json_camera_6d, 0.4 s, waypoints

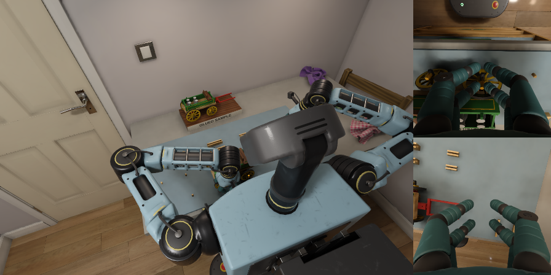R 357 -56 883, -9 42 90, 87 -41 27, 24, tips 19 -20 131, 19 20 131, -19 20 131, -19 -20 131. L 82 193 825, 4 56 83, -94 31 -16, 4, tips 19 10 131, 19 -10 131, -19 -10 131, -19 10 131. Base. Camera 1629, -8 -67 -74
{"right": {"position": [0.357, -0.056, 0.883], "rotation": [-0.485, -0.811, 0.328, 0.870, -0.409, 0.274], "gripper": 0.024, "thumb": [0.019, -0.020, 0.131], "index": [0.019, 0.020, 0.131], "middle": [-0.019, 0.020, 0.131], "ring": [-0.019, -0.020, 0.131]}, "left": {"position": [0.082, 0.193, 0.825], "rotation": [0.340, 0.769, -0.541, -0.939, 0.305, -0.156], "gripper": 0.004, "thumb": [0.019, 0.010, 0.131], "index": [0.019, -0.010, 0.131], "middle": [-0.019, -0.010, 0.131], "ring": [-0.019, 0.010, 0.131]}, "base": [0.000, 0.000, 0.000]}

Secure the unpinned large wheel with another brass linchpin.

{"right": {"position": [0.356, -0.056, 0.883], "rotation": [-0.485, -0.811, 0.328, 0.870, -0.410, 0.274], "gripper": 0.024, "thumb": [0.019, -0.021, 0.131], "index": [0.019, 0.020, 0.131], "middle": [-0.019, 0.020, 0.131], "ring": [-0.019, -0.019, 0.131]}, "left": {"position": [0.082, 0.198, 0.830], "rotation": [0.342, 0.776, -0.530, -0.939, 0.310, -0.150], "gripper": 0.004, "thumb": [0.019, 0.010, 0.131], "index": [0.019, -0.010, 0.131], "middle": [-0.019, -0.002, 0.128], "ring": [-0.019, 0.004, 0.129]}, "base": [0.000, 0.000, 0.000]}
